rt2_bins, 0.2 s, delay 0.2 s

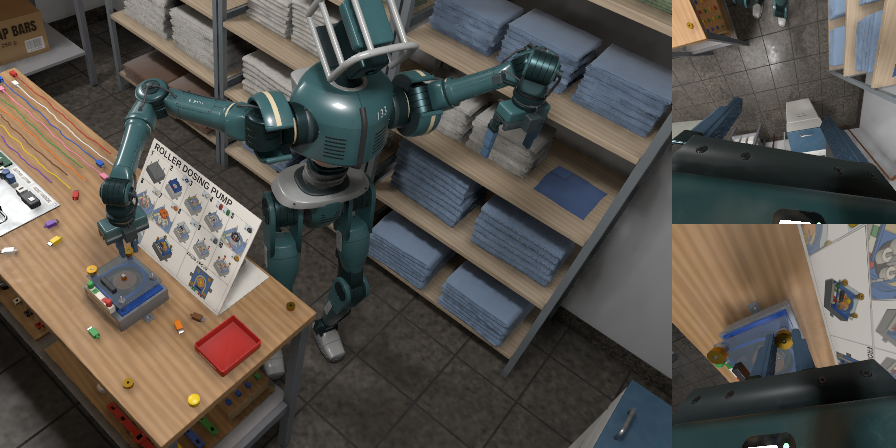R 86 -599 977, 0 0 -100, -26 97 0, 22. L 397 232 1390, 0 0 -100, 0 100 0, 110. Base. Camera 1167 -655 2206, -59 36 -72, 40 91 12

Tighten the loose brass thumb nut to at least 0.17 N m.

0 128 128 128 129 128 146 169 128 128 128 128 128 128 0 128 128 128
